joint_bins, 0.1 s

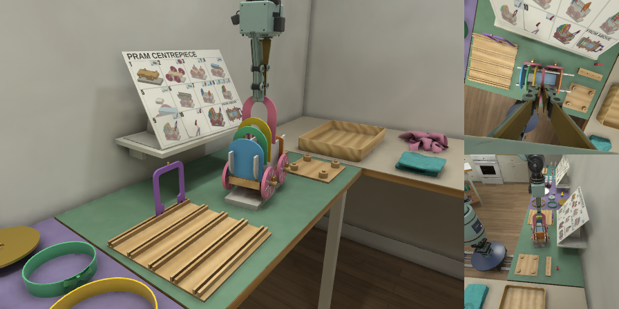R joints 3 33 100 0 47 -13, 792 -48 320, 0 -1 -100, 17 -99 1, 5. Torso joints 192. Base. Camera 302 731 462, 57 -75 -34, -80 -61 0

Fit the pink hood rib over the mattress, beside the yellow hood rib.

128 128 128 128 128 128 0 128 128 128 128
